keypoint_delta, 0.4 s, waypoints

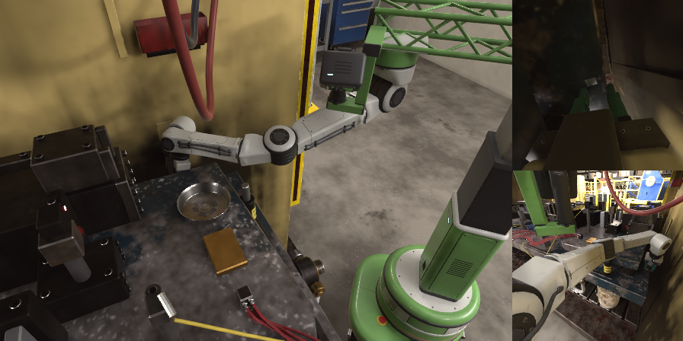R -292 826 886, -19 98 -9, -42 0 91, 36. Camera 859, -1 65 76, 100 1 0

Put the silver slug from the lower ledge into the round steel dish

R477509482518503508518502508
